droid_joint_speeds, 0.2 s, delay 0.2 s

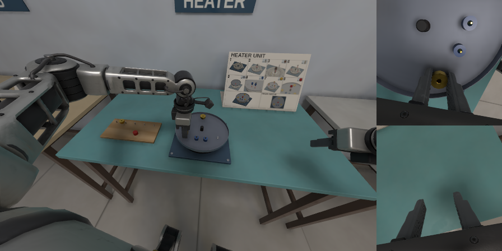R joints 57 77 -55 128 -119 72 47, 450 -300 955, 57 4 -82, 7 -100 0, 45. L joints 90 36 -99 99 -91 81 -16, 448 135 877, 0 0 -100, -98 -19 0, 23. Torso joints 377. Base. Head 17 44. Camera 119 23 1254, 69 21 -70, 29 -96 0

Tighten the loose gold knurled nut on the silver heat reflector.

[0.00, 0.00, 0.00, 0.00, 0.00, 0.00, 0.00, 0.58, -0.01, 0.01, 0.02, 0.04, -0.04, 0.00, -2.00, 0.88, 0.000, 0.000, 0.000, 0.00, 0.00, 0.00]
